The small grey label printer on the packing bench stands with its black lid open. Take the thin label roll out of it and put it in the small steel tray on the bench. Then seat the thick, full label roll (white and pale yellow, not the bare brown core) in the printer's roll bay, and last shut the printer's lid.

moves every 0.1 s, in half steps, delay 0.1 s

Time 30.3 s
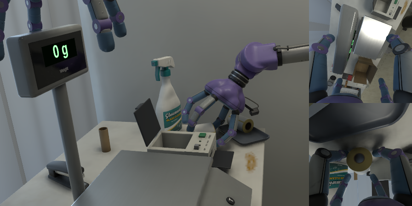C518 R526599483436575488454449427102t500439678i562500679m500561679r440500679 L464509382500600500572500570195t500610679i610500679m500390679r390500679

Rm500499500
Rt500496501
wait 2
R516486508500500500500t500498501i499500500
R529470513503498499500t500503500i494500499m500494499r505500499
R531466507511486493500t500509499i489500498m500489499r511500499
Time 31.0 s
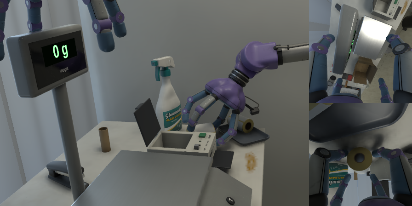C518 R528598484436576488454449427105t500436679i560500679m500560679r440500678 L464509382500600500572500570195t500610679i610500679m500390679r390500679

R521472496518474485500t500512497i484500496m500484497r516500497
R505480496519470477500t500511498i486500497m500486497r515500497
R487488499518470471500t500498501i507500502m500507502r493500502
R478492498519470469500i512500503m500512503
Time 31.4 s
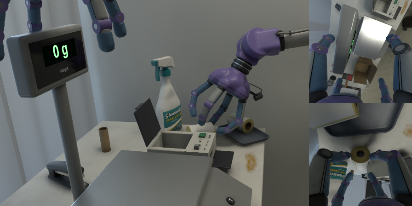C518 R532592485445583488462462416078t500448677i545500676m500546676r454500676 L464509382500600500572500570195t500610679i610500679m500390679r390500679

R478490498519468469500
R481488500520466468500
R479484499521462466500
R479482496521456466500
